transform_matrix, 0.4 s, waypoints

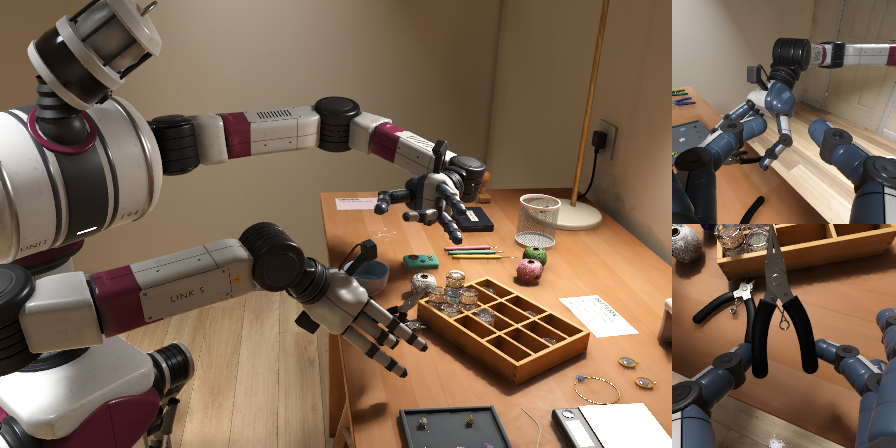R 754 196 60, 24 69 -68, 93 -36 -3, 45, tips 0 -32 145, 23 78 145, 0 30 146, -23 78 145. L 694 318 193, 7 -100 4, -100 -7 -1, 33, tips 0 29 145, 23 -103 129, 0 -21 146, -23 -102 130. Camera 1234 -459 576, -60 70 -39, 76 66 0
right matrix: 0.264 0.933 0.244 0.754 0.632 -0.358 0.688 0.196 0.729 -0.027 -0.684 0.060; gripper: 0.045; thumb: 0.000 -0.032 0.145; index: 0.023 0.078 0.145; middle: 0.000 0.030 0.146; ring: -0.023 0.078 0.145
left matrix: -0.008 -0.997 0.074 0.694 0.035 -0.074 -0.997 0.318 0.999 -0.005 0.035 0.193; gripper: 0.033; thumb: 0.000 0.029 0.145; index: 0.023 -0.103 0.129; middle: 0.000 -0.021 0.146; ring: -0.023 -0.102 0.130

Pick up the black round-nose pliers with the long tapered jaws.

right matrix: 0.191 0.960 0.204 0.758 0.521 -0.275 0.808 0.202 0.832 -0.048 -0.553 0.069; gripper: 0.030; thumb: 0.000 -0.021 0.143; middle: 0.000 0.013 0.142; ring: -0.023 0.078 0.146
left matrix: -0.011 -0.997 0.071 0.711 0.039 -0.071 -0.997 0.314 0.999 -0.008 0.040 0.187; gripper: 0.031; thumb: 0.000 0.025 0.145; middle: 0.000 -0.024 0.146; ring: -0.023 -0.102 0.129
